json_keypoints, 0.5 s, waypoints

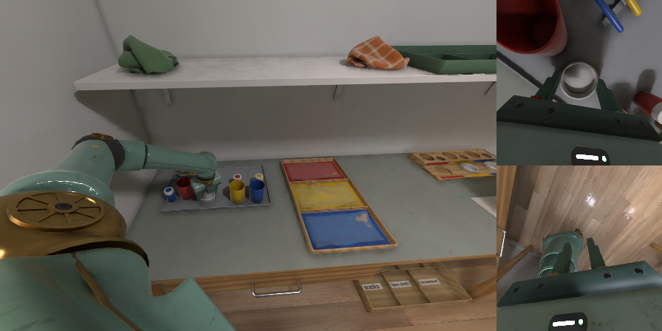R 361 -271 143, 5 0 -100, 0 -100 0, 30. L 404 548 30, 7 25 -97, 97 -25 0, 66. Base. Head 41 39. Camera 116 57 628, 58 51 -63, 66 -75 0
{"right": {"points": [354.8, -270.3, 262.4, 360.9, -245.7, 142.5, 361.0, -295.5, 142.6]}, "left": {"points": [396.3, 518.3, 145.8, 446.0, 537.7, 30.0, 362.4, 559.0, 29.8]}, "base": [0.0, 0.0, 0.000], "head": [0.722, 0.682]}

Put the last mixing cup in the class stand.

{"right": {"points": [354.8, -270.3, 262.4, 360.8, -245.7, 142.5, 360.9, -295.5, 142.6]}, "left": {"points": [395.8, 517.5, 206.4, 443.0, 537.5, 90.7, 365.0, 557.4, 90.3]}, "base": [-0.1, 0.1, 0.000]}
